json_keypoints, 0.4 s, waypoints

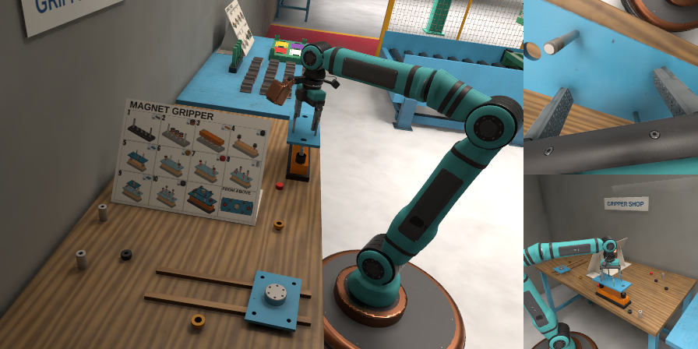R 359 -258 168, 0 0 -100, -45 89 0, 98. Base. Camera 623 1075 745, -9 -85 -52, -99 4 11
{"arm": {"points": [358.7, -257.4, 288.2, 385.3, -310.7, 168.3, 332.5, -204.8, 168.0]}, "base": [0.0, 0.0, 0.000]}

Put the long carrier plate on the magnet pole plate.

{"arm": {"points": [357.7, -257.5, 281.2, 386.7, -315.9, 161.3, 328.8, -199.5, 161.1]}, "base": [0.0, 0.2, 0.000]}
